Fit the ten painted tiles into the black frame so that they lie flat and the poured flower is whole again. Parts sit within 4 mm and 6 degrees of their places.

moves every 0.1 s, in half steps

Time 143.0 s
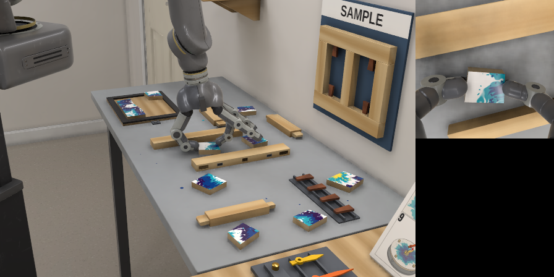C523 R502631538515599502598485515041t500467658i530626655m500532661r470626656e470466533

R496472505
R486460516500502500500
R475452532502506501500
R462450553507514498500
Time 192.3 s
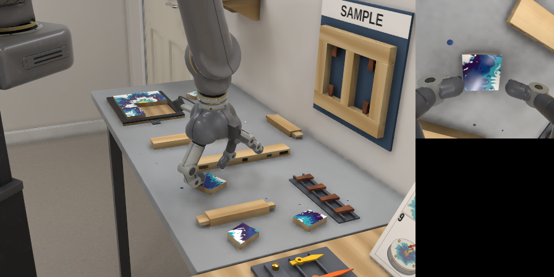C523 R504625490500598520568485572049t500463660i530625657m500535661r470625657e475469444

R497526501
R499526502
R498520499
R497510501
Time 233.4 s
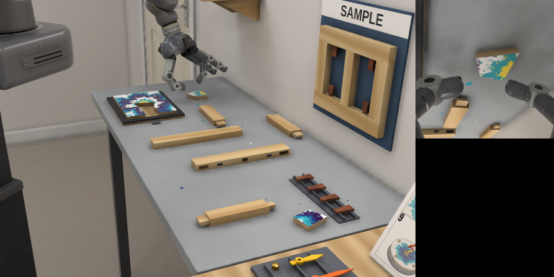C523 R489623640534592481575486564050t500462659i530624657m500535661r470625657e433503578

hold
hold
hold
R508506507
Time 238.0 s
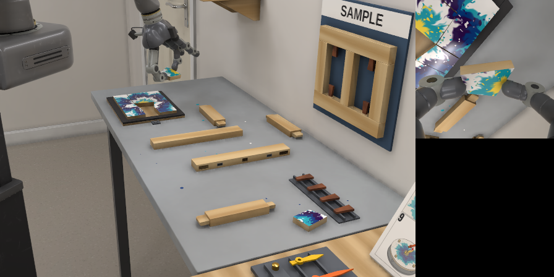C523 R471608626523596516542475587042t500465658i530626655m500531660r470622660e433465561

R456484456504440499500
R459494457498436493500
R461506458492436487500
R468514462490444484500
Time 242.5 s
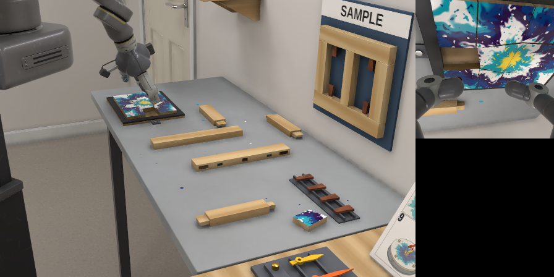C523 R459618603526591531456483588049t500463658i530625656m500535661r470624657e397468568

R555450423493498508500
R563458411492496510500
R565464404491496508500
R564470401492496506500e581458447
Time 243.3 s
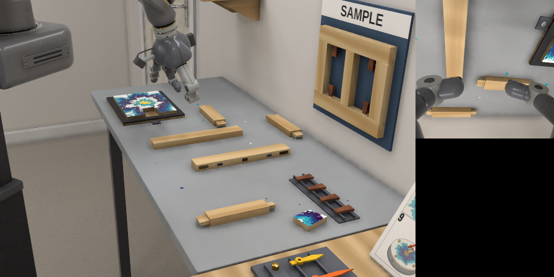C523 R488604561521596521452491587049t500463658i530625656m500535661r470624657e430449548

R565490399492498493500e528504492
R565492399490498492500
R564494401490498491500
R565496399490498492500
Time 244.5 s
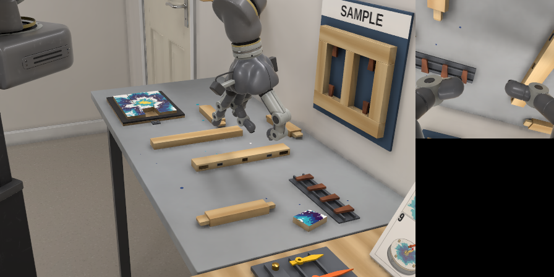C523 R531604496520598501445510583049t500463658i530625656m500535661r470624657e465465539

R564514403489496522500e575574476
R562518409489498526500
R560520414488498530500
R557524418488498530500
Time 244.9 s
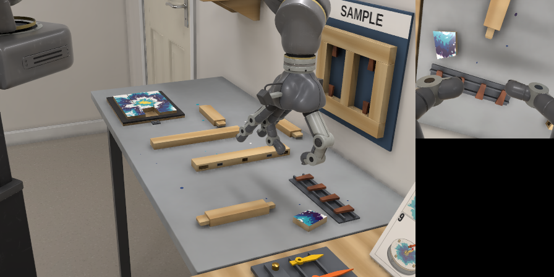C523 R546609473496600492440504580049t500463658i530625656m500535661r470624657e482483532

R551530422490498530500
R541534433492498525500
R530536449494500517500
R519534468497500508500
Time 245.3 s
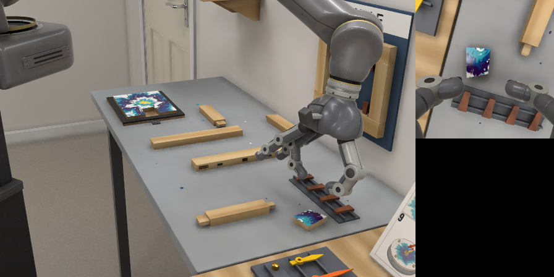C523 R553615460479597487440498580049t500463658i530625656m500535661r470624657e495502517

R510530482
R502518494
R500506500
hold
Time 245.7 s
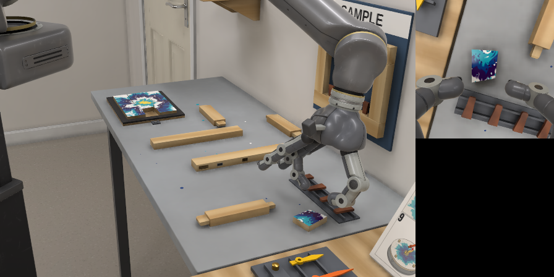C523 R554620458479597487439498580049t500463658i530625656m500535661r470624657e496506515

hold
R498514499
R494528498498500499500
R492534497
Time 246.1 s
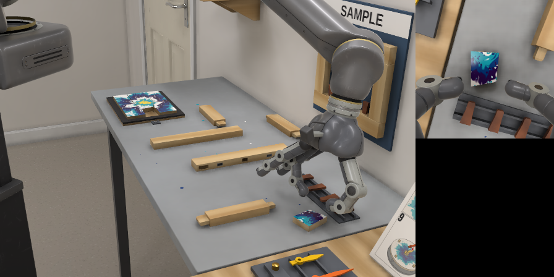C523 R553624457479597486439498580049t500463658i530625656m500535661r470624657e497508515

R492534497
R495530496
R494524498
R498512499
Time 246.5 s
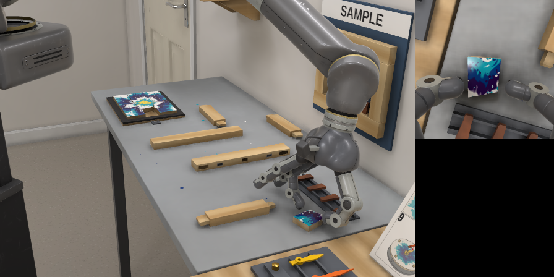C523 R552630457479597486439498580049t500463658i530625656m500535661r470624657e497512515

hold
R500500500
hold
Rt500504500m500496500
Rt500505500m500495500
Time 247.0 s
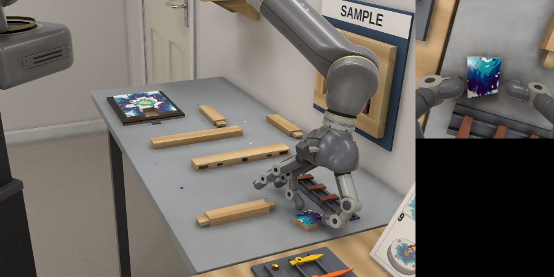C523 R552630457479597486439499580046t500464658i530625656m500533661r470624657e497512515

hold
Rm500494500
Rt500506500m500494500
Rm500494500
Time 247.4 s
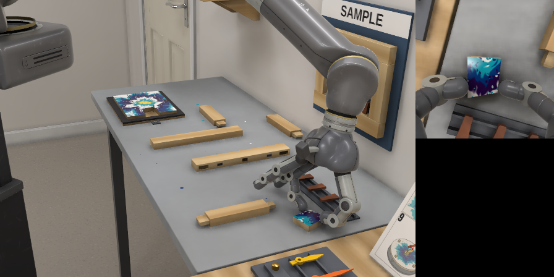C523 R552630457479597486439499580034t500469658i530625656m500527661r470624657e497512515

Rt500505500m500494500
Rt500503500m500494500
Rt500501499i500499501m500495498r500499501
Rt500505497i500495505m500489494r500494505
Rt500509494i500493506m500483490r500493506
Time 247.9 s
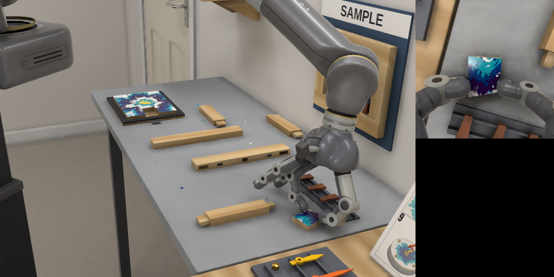C523 R552630457479597486439499580031t500470659i530624657m500525661r470623658e497512515

Rt500510494i500493506m500482490r500492506
Rt500512495i500492506m500481491r500492506
Ri500492506r500492506
Rt500512495i500492506r500492505
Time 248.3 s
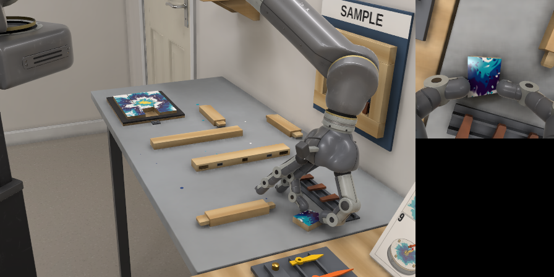C523 R552630457479597486439499580031t500470658i530615665m500524661r470613666e497512515

Ri500492505r500492505
Ri500492505r500492505
Ri500507495r500507495
Rr500510493
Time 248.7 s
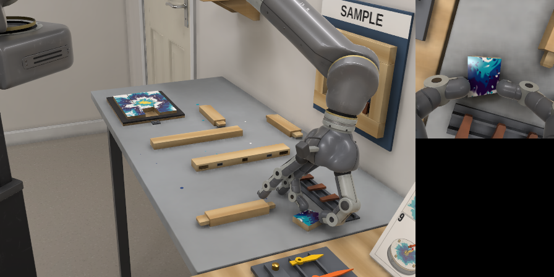C523 R552630457479597486439498580031t500470659i530608670m500524661r470610668e497512514

Ri500510493
Ri500509493r500509493
Ri500508493r500509492
Ri500507494
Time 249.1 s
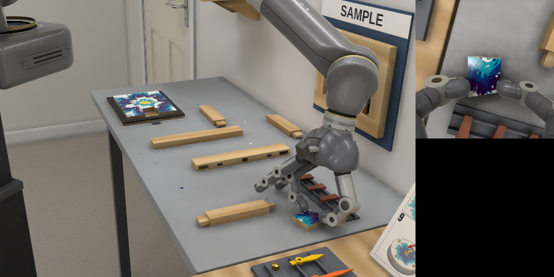C523 R552630457479597486439499580031t500470658i530621660m500524661r470622659e497512515

Ri500506495r500504496
hold
hold
hold
R497486503
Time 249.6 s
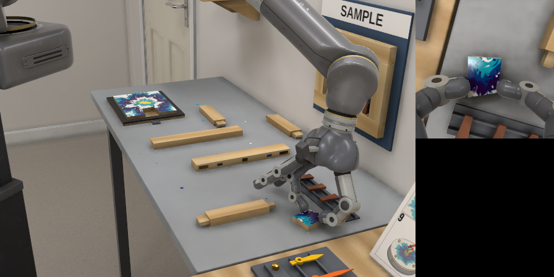C523 R552630457479597486439499580031t500470658i530625657m500524661r470626655e497512515

R492472510
R483458526501500496500
R472454541502496494500
R461454561504490487500
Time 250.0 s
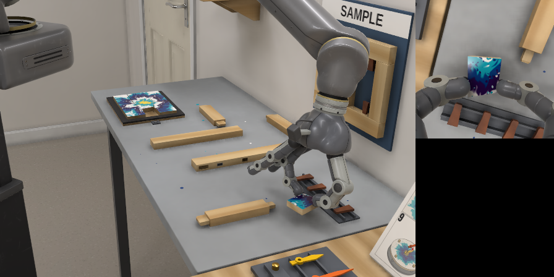C523 R549622462482597486438500579031t500470659i530625657m500524661r470626655e493503522

R450460574505484478500
R443466582506480475500
R438472587506478475500
R437478589508476475500
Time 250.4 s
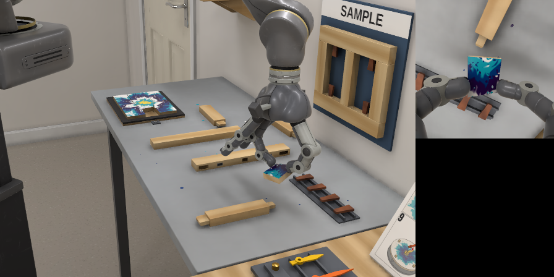C523 R539615478500599490430508571031t500470659i530625657m500524661r470626655e478483538

R436480591510474476500
R434484590509474480500
R434486592508472484500
R435488594507472485500
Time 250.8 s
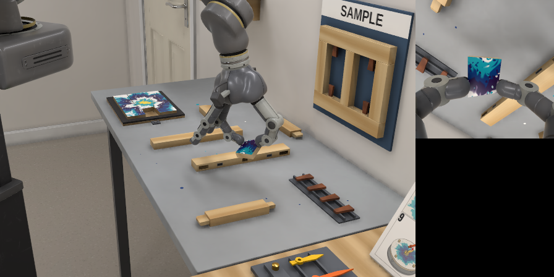C523 R523610501521598499418518554031t500470659i530625657m500524661r470626655e463464540

R435492596508470488500e437464525
R434494598508468490500
R435496603506468494500
R435496603503470497500
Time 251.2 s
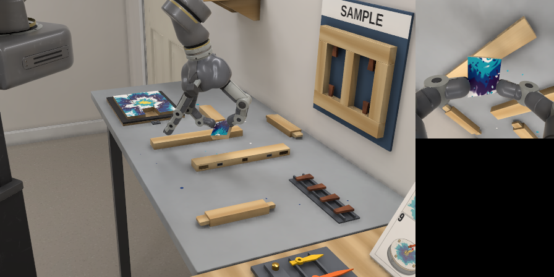C523 R508609523528596510409523535031t500470659i530625657m500524661r470626655e448458547

R435498601502470501500
R435500601499470504500
R435502601496470505500
R438504599494470506500
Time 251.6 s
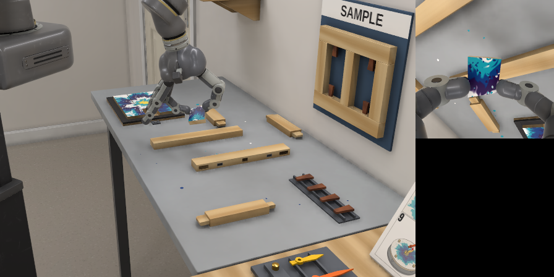C523 R493609546523596514403522512031t500470659i530625657m500524661r470626655e433455552

R441504596491472508500e457490509
R448504588489476509500e445506526
R453506579487478508500e432522541
R457508572485480506500
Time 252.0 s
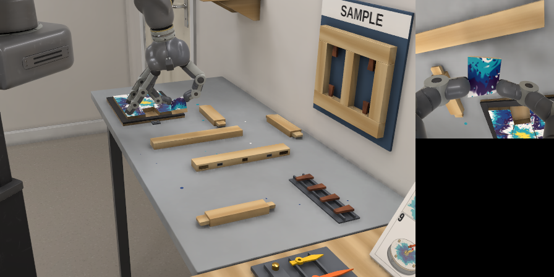C523 R480610566515598510402516491031t500470659i530625657m500524661r470626655e421456557

R455510573483480507500
R452514577479480508500
R450518582475480506500
R448522588471480505500
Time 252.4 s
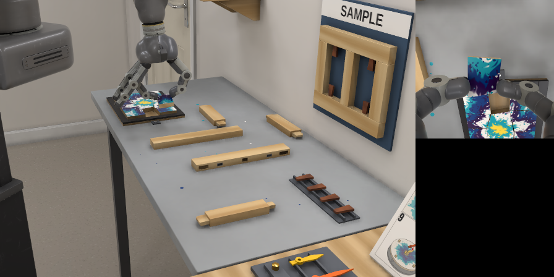C523 R471612580510599498403509476031t500470659i530625657m500524661r470626655e402468568

R450526582471482505500
R457530568476486503500
R469534551483490501500
R479534531
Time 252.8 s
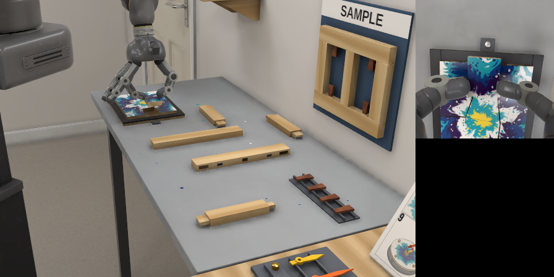C523 R460618596509597479407500463031t500470659i530625657m500524661r470626655e391485576

R489528515
R498514506500500500500
hold
R499498502502500501500
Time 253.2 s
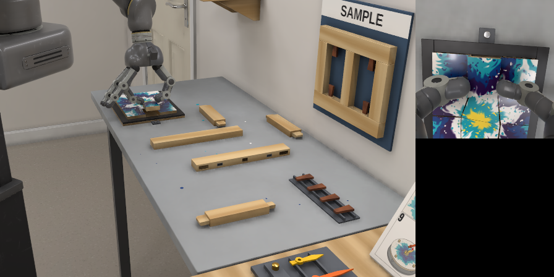C523 R458623600509597476408499461031t500470659i530625657m500524661r470626655e391489577

R500498500
hold
R500500500499500502500
R498502499498500506500
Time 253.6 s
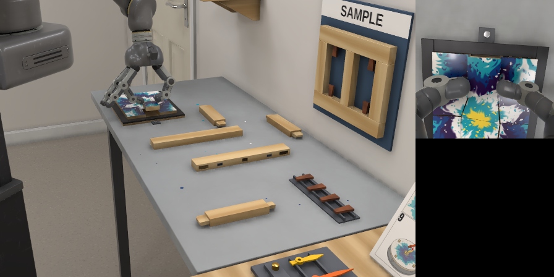C523 R458623600509597477408499462031t500470659i530625657m500524661r470626655e391488577

R498504499498500512500
R500506500495500515500
R504508499496500513500
R502508501
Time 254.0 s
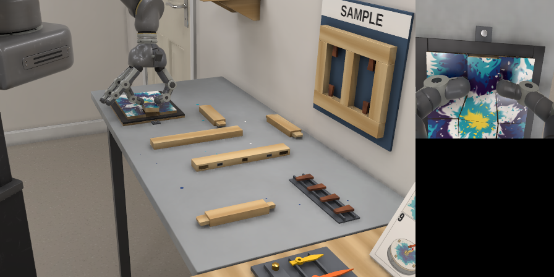C523 R458624600500596474408489462031t500470659i530625657m500524661r470626655e398490578

R500506500
hold
R502500501
R502500501501500498500
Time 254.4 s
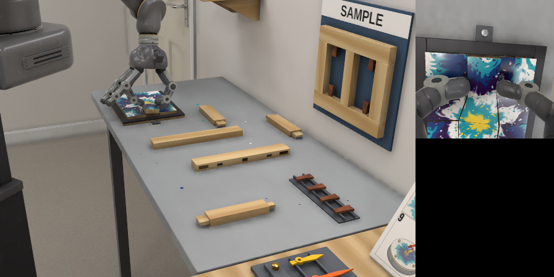C523 R458625600499597474408489462031t500470659i530625657m500524661r470626655e399490579

R501502498502500494500
R497504497504500487500
R496506499506500483500
R496506499504500487500
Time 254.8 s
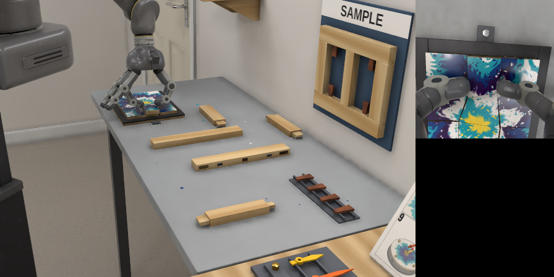C523 R458626600507597477408497462031t500470659i530625657m500524661r470626655e393490578

R498508499503500492500
hold
hold
hold
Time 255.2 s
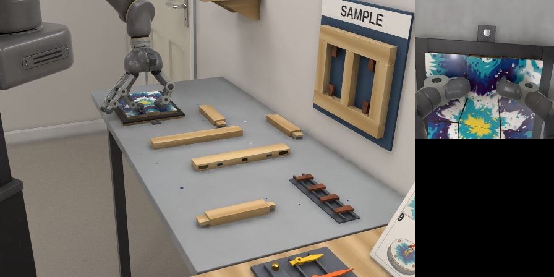C523 R458627600510597478408501462031t500470659i530625657m500524661r470626655e390491578

Rt500507497i500502498m500488495
Rt500501499i500501500m500498499
Rt500499500m500501500
Rt500497500m500503500
R501500498t500496500i500501499m500504500
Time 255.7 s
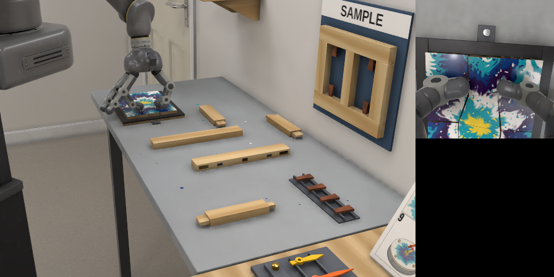C523 R458627600510597478408501461033t500469658i530623659m500525661r470626655e390491578

Rt500495500m500507500r500500501
Rt500498500r500499501
Rm500503499
hold
Rt500501500r500500501
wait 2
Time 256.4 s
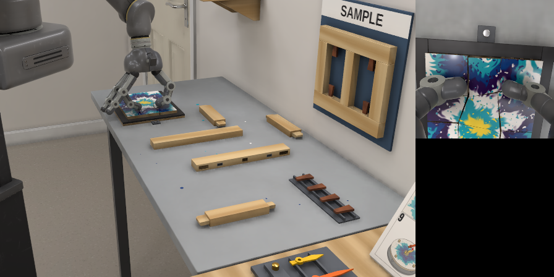C523 R458627599510597478408501462041t500466658i530623659m500531660r470625656e391491578

R500488500i500503498
R500474500
R500456500i500501498
R500448500i500501499
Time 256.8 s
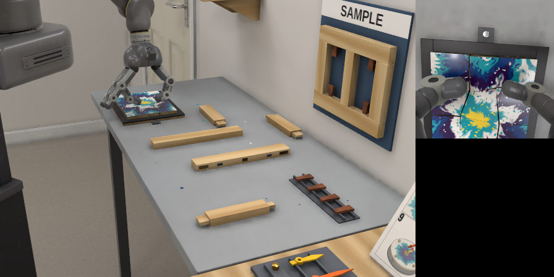C523 R458622599510597478408501461041t500467658i530624657m500531660r470625657e389487576

R500466500
R500490500
hold
hold
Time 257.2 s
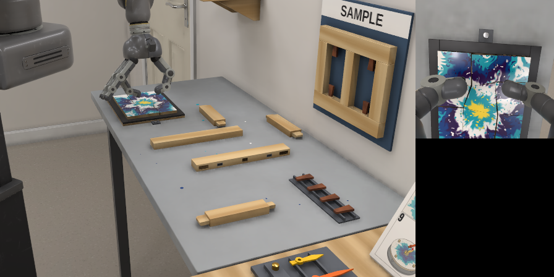C523 R458617600510597478408501462041t500467658i530625656m500531660r470625657e389484575

R489486490504500499500t500496500m500504500
R477472482508500501500t500493507m500512513
R471464478517498499500t500483517m500519518
R472464476525498500500t500475516m500525515
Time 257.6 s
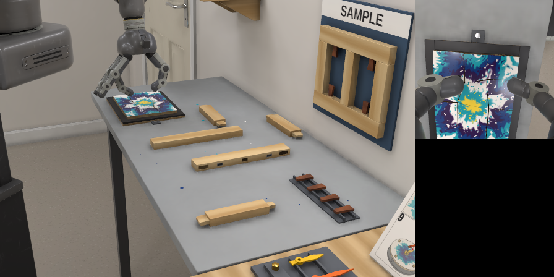C523 R454612597511598485408504461060t500460665i530625657m500543671r470625657e386475570

R471462474531498502500t500472511m500524507
R470464475534498501500t500471504m500526502
R472466476532498500500t500470500m500527500
R474470477529500501500t500475499m500525499e578412429
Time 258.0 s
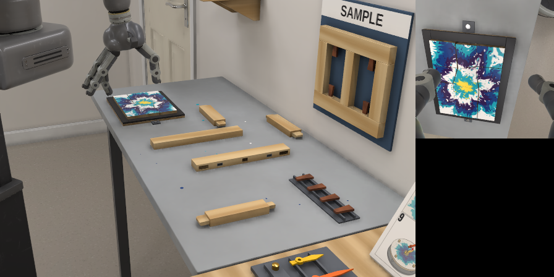C523 R448605592510599507408512462118t500429677i530625657m500570679r470625657e392454557

R477472480523500501500m500516499e585426433
R485476482515498501500e562450445
R484480486513498500500t500496499e535468459
R483482488511498499500e513478468
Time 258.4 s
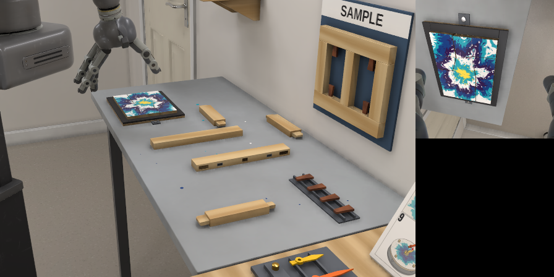C523 R443599588510596524409519464152t500409676i530625657m500591678r470625657e405442544

R484482486508498501500e499480472
R484482486t500499500e491484476
R490488492502500501500e494490485
hold
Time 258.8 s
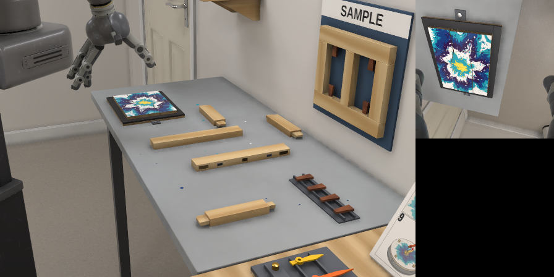C523 R440595585510595528409520465152t500407676i530625657m500591678r470625657e404438539

hold
hold
hold
hold
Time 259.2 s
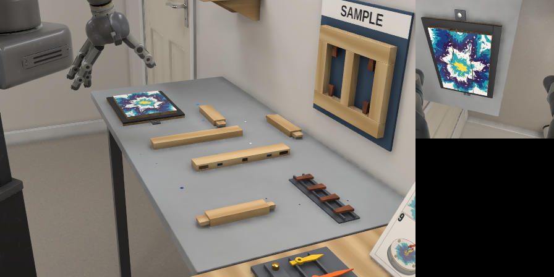C523 R440595585510595528409520465152t500407676i530625657m500591678r470625657e404438539

hold
hold
hold
hold
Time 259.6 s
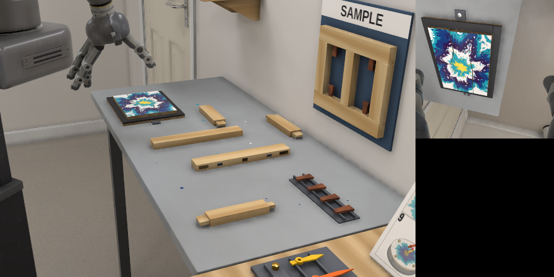C523 R440595586510595528409520465152t500407676i530625657m500591678r470625657e404438539

hold
hold
